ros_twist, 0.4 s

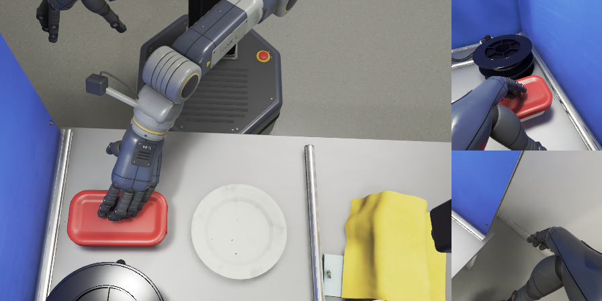R 352 -242 190, 7 9 -99, 13 -99 -8, 96, tips 15 -12 123, 21 106 124, 4 106 125, -13 107 122, -28 104 102. L 590 -195 88, -1 -48 -88, -100 -2 2, 96, tips 15 10 123, 21 -105 124, 4 -106 125, -11 -107 121, -28 -104 103. Camera 848 -49 877, -38 7 -92, -1 100 8

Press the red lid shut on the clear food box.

right_twist: {linear: {x: -0.003, y: 0.001, z: 0.001}, angular: {x: 0.00, y: 0.00, z: 0.00}}
right_gripper: {position: 0.096}
right_thumb: {thumb_x: 0.000, thumb_y: 0.000, thumb_z: 0.000}
right_index: {index_x: 0.000, index_y: 0.000, index_z: 0.000}
right_middle: {middle_x: 0.000, middle_y: 0.000, middle_z: 0.000}
right_ring: {ring_x: 0.000, ring_y: 0.000, ring_z: 0.000}
right_little: {little_x: 0.000, little_y: 0.000, little_z: 0.000}
left_twist: {linear: {x: -0.003, y: 0.001, z: -0.046}, angular: {x: 0.00, y: 0.00, z: 0.00}}
left_gripper: {position: 0.096}
left_thumb: {thumb_x: 0.000, thumb_y: 0.000, thumb_z: 0.000}
left_index: {index_x: 0.000, index_y: 0.000, index_z: 0.000}
left_middle: {middle_x: 0.000, middle_y: 0.000, middle_z: 0.000}
left_ring: {ring_x: 0.000, ring_y: 0.000, ring_z: 0.000}
left_little: {little_x: 0.000, little_y: 0.000, little_z: 0.000}
